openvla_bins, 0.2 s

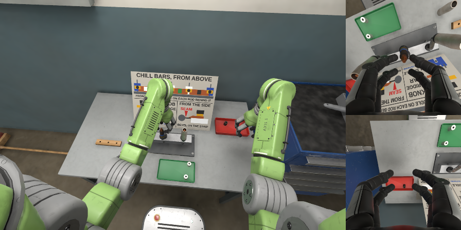R 324 73 701, 0 57 82, -100 -6 4, 40, tips 18 -28 147, 18 28 147, -18 28 146, -18 -28 146. L -46 56 767, 0 57 82, -90 -35 25, 23, tips 19 20 147, 18 -20 147, -18 -20 146, -18 20 146. Base. Head 5 55. Camera 1641, 0 -57 -82

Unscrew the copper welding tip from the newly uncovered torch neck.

128 128 128 128 128 128 81 128 128 128 128 128 128 128 128 128 128 128 128 130 129 127 128 146 152 48 128 128 128 128 128 128 128 128 128 128 128 128 128 128 128 128 128
